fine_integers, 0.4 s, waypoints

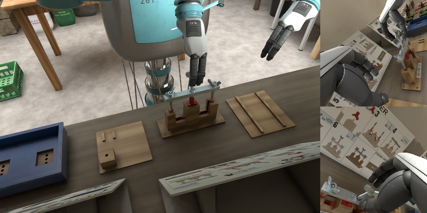R 427 15 198, 1 -1 -100, 97 -24 1, 37, tips 15 20 125, 21 73 125, 4 73 125. L 404 236 208, 1 -37 -93, -66 69 -28, 40, tips 15 -19 125, 21 -75 126, 4 -74 125. Base. Camera 856 -161 565, -68 12 -72, 24 97 -6
42732,1481,19835,24588,19336,59,3723,1470,2043,12455,2096,7259,12501,440,7274,12545,40357,23621,20795,10590,-27752,5370,3997,1488,-1941,12467,2084,-7456,12574,376,-7419,12542,0,0,0

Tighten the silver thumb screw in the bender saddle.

42995,1360,20169,24657,19388,86,3788,1481,2037,12457,2092,7320,12499,444,7329,12543,40357,23589,20780,10590,-27752,5369,4030,1499,-1915,12469,2082,-7464,12572,378,-7427,12539,-3,-4,0
